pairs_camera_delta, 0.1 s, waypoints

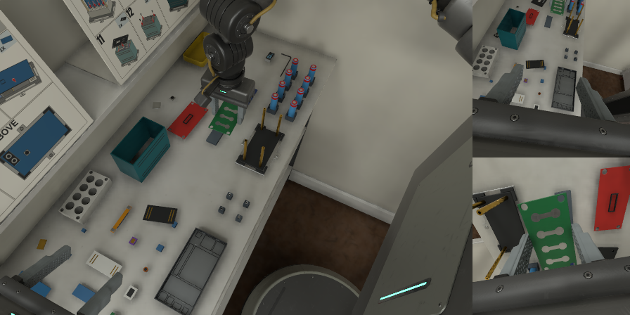R -21 -106 805, -3 50 86, -92 -36 18, 57. L -207 155 456, 33 -34 88, 91 37 -20, 78. Base. Camera 1585, 2 -51 -86

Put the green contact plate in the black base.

R: position x=+22 y=-3 z=-19 rotation rx=-0.2 ry=+0.2 rz=-0.1 grip=-9 | L: position x=+1 y=+0 z=+1 rotation rx=-0.1 ry=+0.2 rz=+0.6 | base forward=+0 left=+0 turn_left=+0.0
